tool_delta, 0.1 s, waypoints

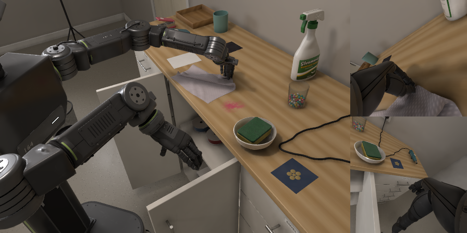R -55 547 493, 0 100 0, 94 0 -35, 81, tips 13 -10 103, 18 89 104, 3 90 105, -11 90 102, -24 88 86. L 146 668 1028, 1 100 1, -53 2 -85, 0, tips 12 -32 106, 18 -43 106, 3 -42 106, -11 -38 103, -23 -40 92. Camera 1562, -8 64 76, 99 13 0

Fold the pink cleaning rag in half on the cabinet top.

R501501500500500500500 L500500502501500500500t502480493i499510496m500505497r500499500l500500500
